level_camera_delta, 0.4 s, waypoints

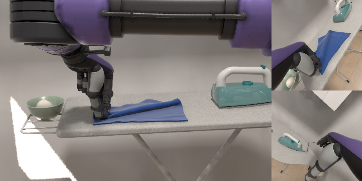R 628 136 1244, 0 100 0, -7 0 100, 168, tips 26 -18 216, 37 182 218, 7 183 219, -22 184 213, -49 181 180. L -133 437 1212, 0 100 0, -33 0 -94, 0, tips 28 -67 216, 40 -84 218, 10 -86 218, -18 -75 99, -39 -73 90. Camera 1351, -1 29 96, 100 3 0

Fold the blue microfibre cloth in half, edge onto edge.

L499500500500500500539t498517502i501467501m501471501r500504516l501504511
